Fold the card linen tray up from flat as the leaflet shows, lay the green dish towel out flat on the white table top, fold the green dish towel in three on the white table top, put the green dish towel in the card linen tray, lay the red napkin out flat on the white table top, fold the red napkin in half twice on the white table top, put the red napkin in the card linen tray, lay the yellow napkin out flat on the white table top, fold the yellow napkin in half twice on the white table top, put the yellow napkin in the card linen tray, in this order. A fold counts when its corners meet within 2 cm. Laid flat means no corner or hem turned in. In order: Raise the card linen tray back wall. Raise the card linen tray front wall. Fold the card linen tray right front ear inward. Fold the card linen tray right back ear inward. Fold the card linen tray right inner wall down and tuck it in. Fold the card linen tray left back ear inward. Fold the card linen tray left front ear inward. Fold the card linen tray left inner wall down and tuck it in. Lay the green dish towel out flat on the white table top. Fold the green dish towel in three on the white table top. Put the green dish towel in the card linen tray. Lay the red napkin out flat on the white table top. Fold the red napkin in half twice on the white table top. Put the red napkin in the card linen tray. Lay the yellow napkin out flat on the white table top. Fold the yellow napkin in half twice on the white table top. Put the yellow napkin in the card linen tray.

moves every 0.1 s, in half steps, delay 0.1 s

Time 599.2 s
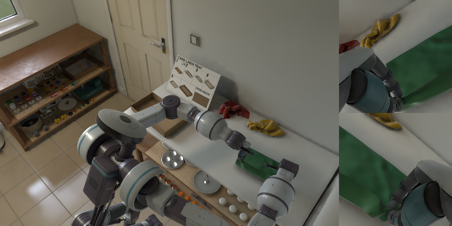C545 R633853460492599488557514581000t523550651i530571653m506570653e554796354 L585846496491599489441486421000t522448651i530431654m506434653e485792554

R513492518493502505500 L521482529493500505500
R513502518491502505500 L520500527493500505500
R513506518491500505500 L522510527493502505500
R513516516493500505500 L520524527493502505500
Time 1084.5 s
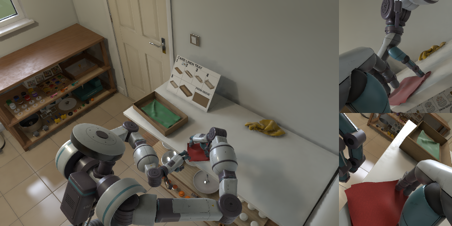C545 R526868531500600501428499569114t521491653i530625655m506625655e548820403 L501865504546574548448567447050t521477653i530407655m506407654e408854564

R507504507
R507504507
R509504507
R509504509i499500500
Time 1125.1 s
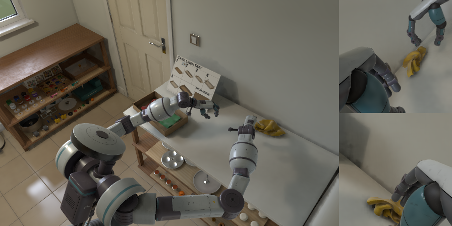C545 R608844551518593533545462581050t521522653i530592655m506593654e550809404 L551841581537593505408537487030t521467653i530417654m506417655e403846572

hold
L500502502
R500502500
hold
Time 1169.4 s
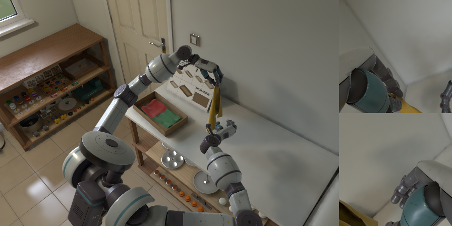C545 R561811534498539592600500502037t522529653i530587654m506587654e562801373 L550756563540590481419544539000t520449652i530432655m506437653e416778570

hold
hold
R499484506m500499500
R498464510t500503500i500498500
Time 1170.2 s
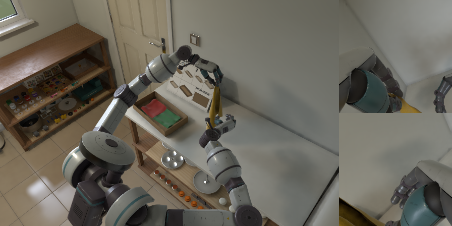C545 R560801538498539592600500502035t522531653i530585654m506586654e563798378 L550756563540590481419544539000t520449652i530432655m506437653e416778570

R498466543i500499500m499500500e501482546
R501470546t500498501i500501501m500500501e499486549
R503476546t500499500e499488545
R504488542t500504499i500497499m500498499e498494541
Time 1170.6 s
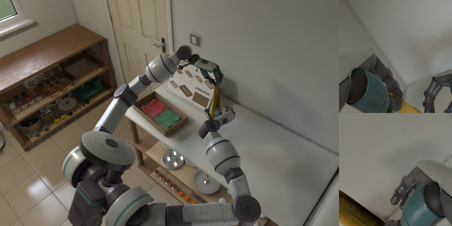C545 R560793547498539592600500502032t522532653i530584655m506585655e563793387 L550756563540590481419544539000t520449652i530432655m506436653e416778570

R505494532t500501500i500499500m500499500e498498529
R503498520i500499500m500499500e499500518
R500502516e500502514
R501504518e499502518
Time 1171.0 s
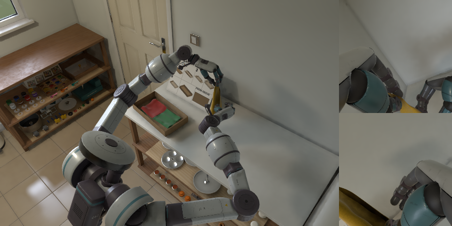C545 R561792553498539592600500502030t522533653i530583655m506584655e562793394 L550756563540590481419544539000t520449652i530432655m506437653e415778570

R503502520e499502518
R503504522e498502516
R505506519e498504516
R507504517e498502514
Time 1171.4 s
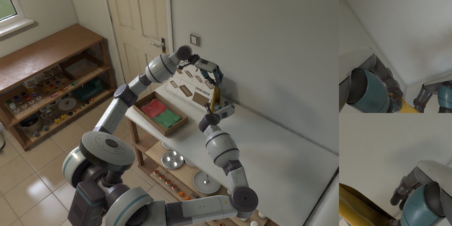C545 R561793557498539592600500503030t522533653i530583655m506584655e562793397 L550756563540590481419544539000t520449652i530432655m506437653e416778570

R508506513e500504510
R506504513e499502508
hold
hold
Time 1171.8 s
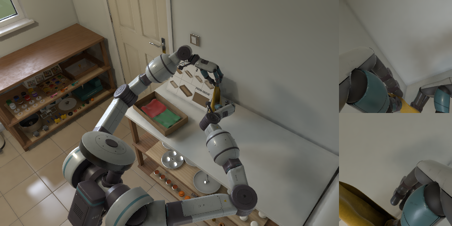C545 R563794560498539592600500502030t522533653i530583655m506584655e562794400 L550756563540590481419544539000t520449652i530432655m506437653e416778570

hold
hold
R502500500
hold
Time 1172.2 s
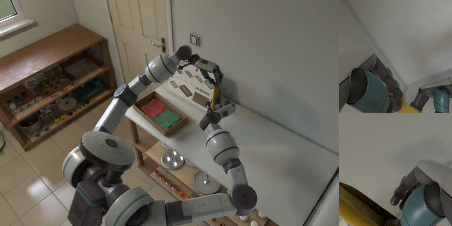C545 R563794560498539592600500502030t522533653i530583655m506584655e562793400 L550756563540590481419544539000t520449652i530432655m506437653e415778570

hold
hold
hold
hold
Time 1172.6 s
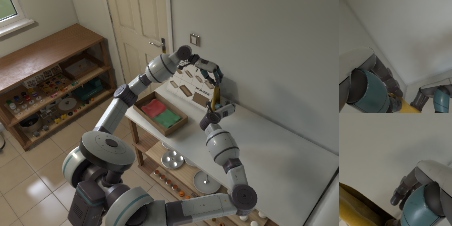C545 R563794560498539592600500502030t522533653i530583655m506584655e562793400 L550756563540590481419544539000t520449652i530432655m506437653e415778570

hold
hold
hold
hold
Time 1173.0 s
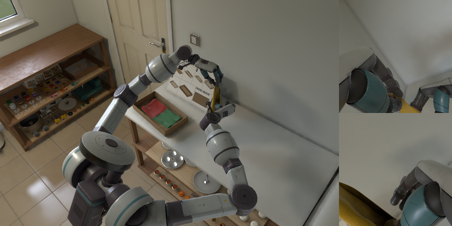C545 R563794560498539592600500502030t522533653i530583655m506584655e562793400 L550756563540590481419544539000t520449652i530432655m506437653e416778570

hold
hold
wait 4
R502508500
R504516499
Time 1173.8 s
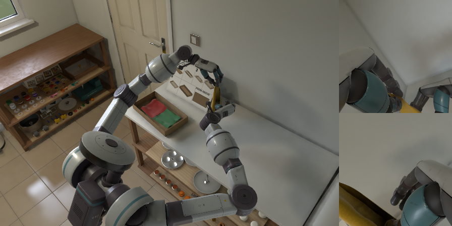C545 R563794560498539592600500502030t522533653i530583655m506584655e562793400 L550756563540590481419544539000t520449652i530432655m506437653e416778570

R504522499
R504524499
R504526497
R505528495e501510492
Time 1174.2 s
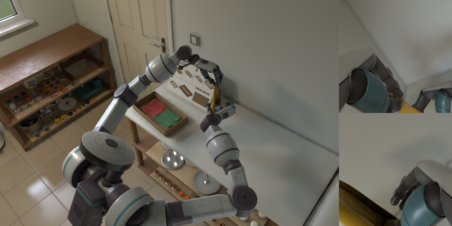C545 R564798560498539592600500502030t522533653i530583655m506584655e562796400 L550756563540590481419544539000t520449652i530432655m506437653e416778570

R505528493t500501500i500499500m500499500e500510490
R505530493m500498500e500514490
R505530493t500503499i500498499e500516490
R503530493t500501500i500499500e501514492
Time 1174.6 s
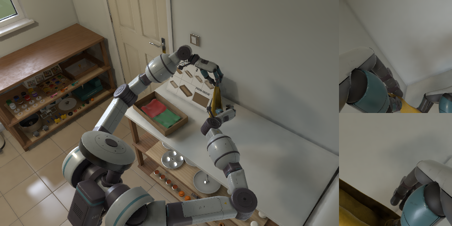C545 R565804559498539592600500502029t522533653i529582655m506583655e562799398 L550756563540590481419544539000t520449652i530432655m506437653e415778570

R501526492t500501500e500512490
R499526492t500504499i500498500m500498499e500514490
R499520492t500501500i500498500m500498500e501512492
R497518494t500501500i500499500m500499500e501510494
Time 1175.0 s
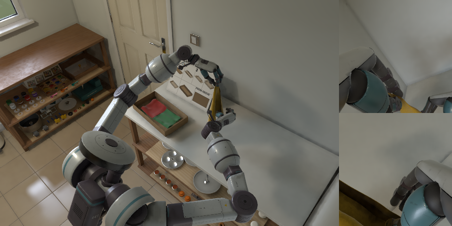C545 R565809558498539592600500502025t522535653i529581654m506581654e562801396 L550756563540590481419544539000t520449652i530432655m506437653e415778570

Rt500503500i500498500m500499500e501504496
Rt500500501i500499500
R500500500t500502500i500498500m500498500
Rt499499500i500501500m500499500
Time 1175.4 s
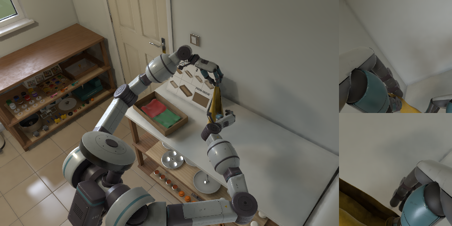C545 R565812557498539592600500502021t522537653i529579654m506579654e562803395 L550756563540590481419544539000t520449652i530432655m506437653e416778570

hold
Rm500501500
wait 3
R498502500t500502500i500497500m500498500
R496504503i500499500m500499500
R496506503t500500501
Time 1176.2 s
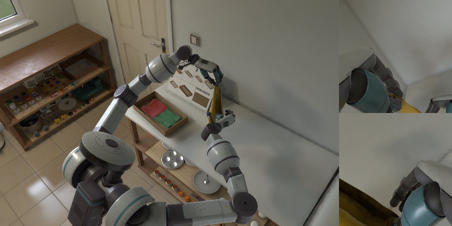C545 R565812557498539592600500502020t521538653i529578654m506579654e562803395 L550756563540590481419544539000t520449652i530432655m506437653e416778570

R496506503t500503500i500498500m500497500
R496504503t500504500i500496500m500495500
R497502505t500505500
R496502503t500504500i500496500m500495500
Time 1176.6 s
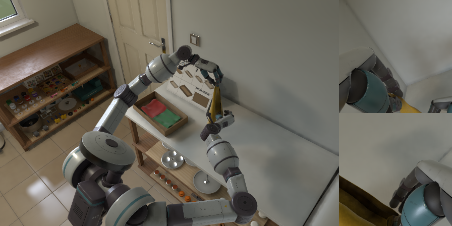C545 R564813557498539592600500502014t521541653i529576654m506575654e562804396 L550756563540590481419544539000t520449652i530432655m506437653e416778570

R496504501t500504500i500496500m500495500
R496504501t500504500i500496500m500495500
R496502501t500504500i500495500m500495500
Rt500504500i500495500m500495500
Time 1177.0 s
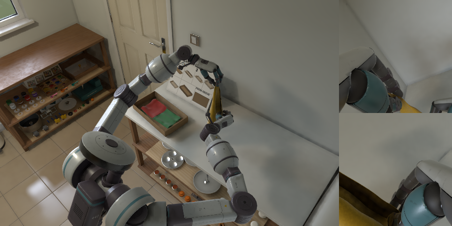C545 R563814558498539592600500502004t522546653i529571654m506569654e562804397 L550756563540590481419544539000t520449652i530432655m506437653e416778570

Rt500505500i500495500m500495500
Rt500505500i500495500m500495500
Rt500506500i500494500m500495500
Rt500503499i500493499
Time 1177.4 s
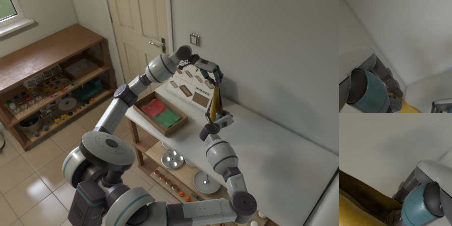C545 R563814558498539592600500502000t522548654i529568656m506565655e562804397 L550756563540590481419544539000t520449652i530432655m506437653e416778570

Rt500508498i500494498m500497499
Rt500513496i500492497m500495497
Rt501518495i500492497m500495497
Rt501518495
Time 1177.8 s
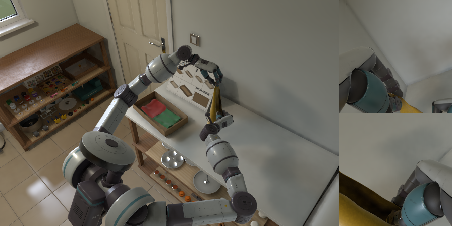C545 R563814558498539592600500502000t522546655i530563655m505563655e562804397 L550756563540590481419544539000t520449652i530432655m506437653e416778570

hold
hold
hold
Rm501496498
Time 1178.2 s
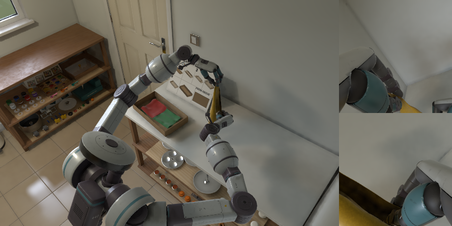C545 R563814558498539592600500502000t522547655i530563655m505562655e562804397 L550756563540590481419544539000t520449652i530432655m506437653e416778570

hold
hold
hold
hold
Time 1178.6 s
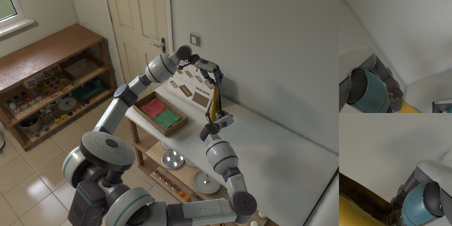C545 R563814558498539592600500502000t522547655i530563655m506562655e562804397 L550756563540590481419544539000t520449652i530432655m506437653e416778570

hold
hold
hold
hold
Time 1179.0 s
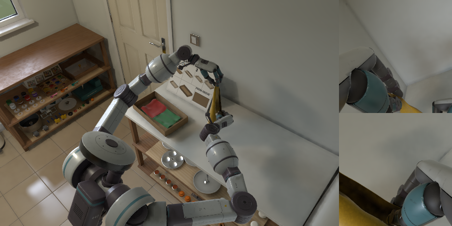C545 R563814558498539592600500502000t522547655i530563655m506562655e562804397 L550756563540590481419544539000t520449652i530432655m506437653e416778570

hold
hold
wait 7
R507494491492498499500 L496504503504500499500
R513488482484496498500e504462483 L492506503506500499500
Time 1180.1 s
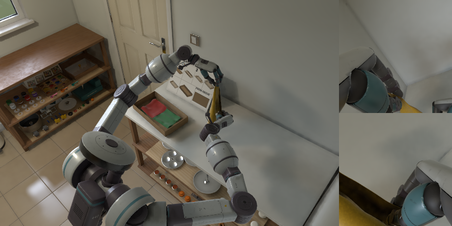C545 R563814558498539592600500502000t522547655i530563655m506562655e562804397 L550756563540590481419544539000t520449652i530432655m506437653e416778570

R517480477480494499500e503452481 L490508503508502501500
R513480482480494499500e502454486 L490508502508502501500
R514484486478494499500i499493497 L490508502508502501500
R514488488478492499500 L490508503508502499500
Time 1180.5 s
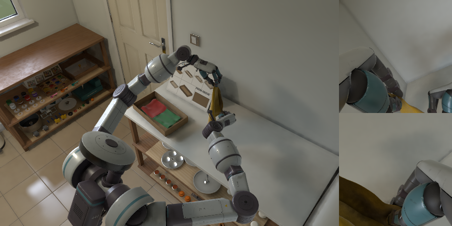C545 R566811554495550587600500506000t521547655i530563655m506562655e563796394 L549758564540591485420542542000t520449652i530432655m506437653e414778571

R513488490479490497500 L488508504508502499500
R513488492481486497500 L488506504510502500500
R513486492479484497500 L486506502510502500500
R513488492479484495500 L486506500510502500500
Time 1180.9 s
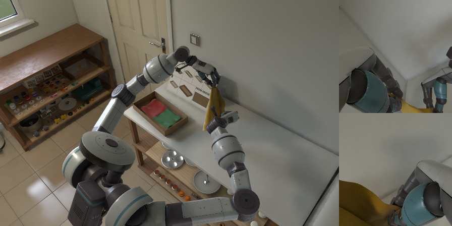C545 R568809551491562578599499513000t521547655i530563655m506562655e563789392 L546760565540591491420539546000t520449652i530432655m506437653e411779572

R513488492479484495500 L486508500510502500500
R512490496479482495500e496464503 L484506498512502500500
R510488498479480495500 L484506498512502500500
R506488501479480495500 L482506499512502500500
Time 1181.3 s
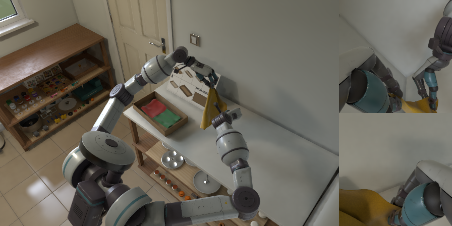C545 R571808549484573566597499525000t521547655i530563655m506562655e562783392 L543761565540592497421536550000t520449652i530432655m506436653e408779573

R503490504483476495500 L481510495510502500500
R503490506489472494500 L481510495508502499500
R503492508493470493500 L481510493508502499500
R503492510493468495500 L478508491508502501500
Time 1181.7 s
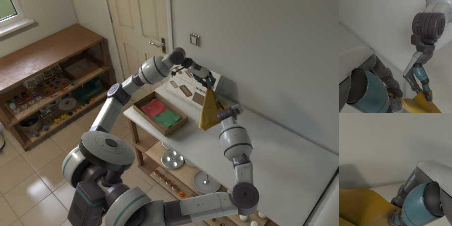C545 R571806550477581554591499541000t521547655i530563655m506562655e561779394 L539763564540592504422532553000t520449652i530432655m506436653e404779575

R502492512493466495500e501502508 L476508489508502501500e473496506
R502490512493466493500e499494518 L476508489508502501500
R502490514493464493500e498496525 L474508488510502500500
R500490514491464493500 L473506484510502498500
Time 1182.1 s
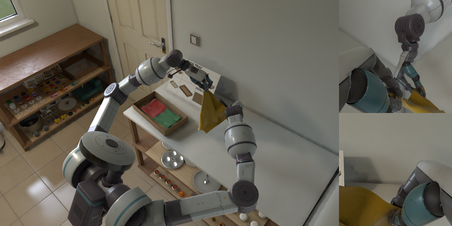C545 R571805551469585543579498561000t520547655i530563655m506562655e561779397 L535765563540591509422529556000t520449652i530432655m506437653e399779576

R498494514491464493500 L471510484510502498500
R498492516491464491500 L473510482508502501500
R496494515493464491500 L473510484508502501500
R496492513495466493500 L477508483508502501500
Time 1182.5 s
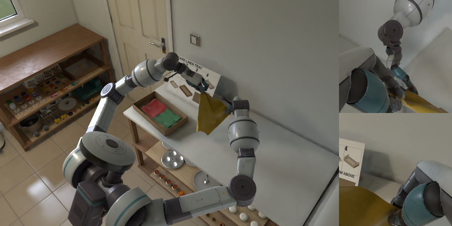C545 R571803554465589528560499580000t520547655i530563655m506562655e560779405 L529766560541590515423525559000t520449652i530432655m506436653e393780577

R497494507497478494500 L486506488
R500498502498490498500 L493502495502500500500
hold
hold
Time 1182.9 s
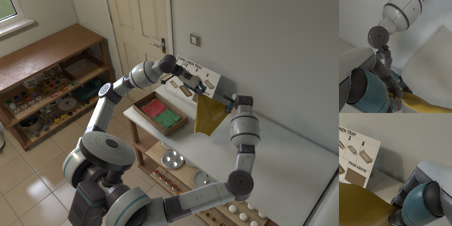C545 R570802555464591520546499589000t520547655i530563655m506562655e559780411 L526767557541589519424523560000t520449652i530432655m506436653e390781578

R500500500
hold
hold
R497496505503486493500e497496507 L493504491504500499500
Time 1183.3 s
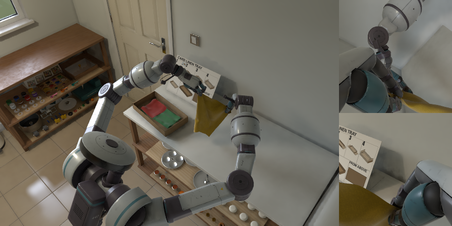C545 R570802555464591520546499589000t520547655i530563655m506562655e559780411 L526767558541589519424523560000t520449652i530432655m506436653e390781578

R491492509504472487500 L483508482508502501500
R486490514506466485500 L476508477510502500500
R482500515506466485500 L477514479508502501500
R485494519506466485500 L481508481508502499500
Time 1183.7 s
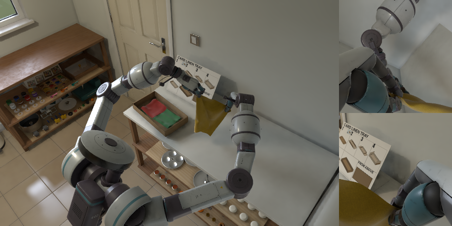C545 R569801556468593516531494595000t520547655i530562655m506562655e558781414 L523769555541588523424520562000t520449652i530432655m506436653e387779578

R483492519506466485500 L481510481508502499500
R481492519506466485500 L479510479508502501500
R480492517506466485500 L479508481508502501500
R480492517506468485500 L481508483508502501500
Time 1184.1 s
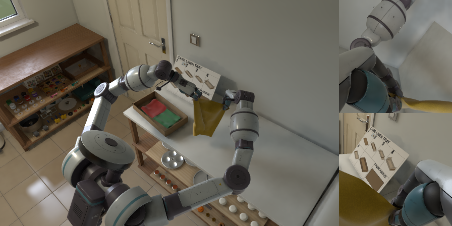C545 R566800560475596514506488599000t519547655i530562655m506562655e557783421 L519771551542586527425516564000t520449652i530432655m506436653e383780579

R481494519504470487500 L481510483508502499500
R479494519504470487500e487494534 L481510483506502499500
R479492519504470487500 L481510485506500501500e484498502
R481490519506472487500 L483512482506500501500
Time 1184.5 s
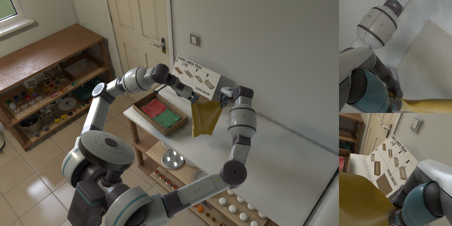C545 R562798564481597512483484597000t519547655i530562655m506562655e554783428 L515772547543584532426513566000t520449652i530432655m506436653e380781579

R481486519510474488500 L483504482508502499500
R478490513512478488500 L483514480508502501500
R476492514515480490500 L485516484508502501500
R476490512517482491500 L485518484508502501500
